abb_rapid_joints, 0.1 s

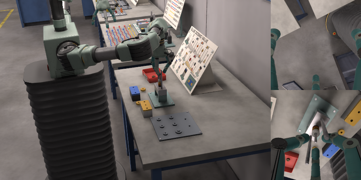R joints 105 41 -96 104 -114 110 31, 486 -199 172, 0 0 -100, -100 8 0, 30, tips 0 -23 146, 19 11 146, -20 11 146. L joints -3 125 28 123 -82 107 -82, 305 336 324, 0 0 -100, 0 -100 0, 142, tips 0 82 147, 71 -41 147, -71 -41 147. Torso joints 355. Base. Camera 21 -1684 864, 19 87 -45, 97 -25 -7
T_ROB_R: MoveAbsJ [104.6,40.8,-96.1,104.0,-114.3,110.2,31.5], vmax, fine, tool0;
T_ROB_R: g_MoveTo 29.6;
T_ROB_R: Set_thumb [0.0,-22.9,146.2];
T_ROB_R: Set_index [19.3,11.0,146.0];
T_ROB_R: Set_middle [-20.5,11.0,146.5];
T_ROB_L: MoveAbsJ [-3.0,125.4,27.9,122.9,-81.9,106.5,-81.5], vmax, fine, tool0;
T_ROB_L: g_MoveTo 142.1;
T_ROB_L: Set_thumb [0.0,82.0,146.6];
T_ROB_L: Set_index [71.1,-41.1,146.5];
T_ROB_L: Set_middle [-71.1,-41.0,146.5];
Set_torso [355.1];
Set_base [0.0,0.0,0.0];

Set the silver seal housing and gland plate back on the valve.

T_ROB_R: MoveAbsJ [109.7,40.4,-95.9,102.2,-112.0,114.5,28.1], vmax, fine, tool0;
T_ROB_R: g_MoveTo 73.6;
T_ROB_R: Set_thumb [0.0,-47.9,146.2];
T_ROB_R: Set_index [41.3,24.0,146.0];
T_ROB_R: Set_middle [-42.5,24.0,146.4];
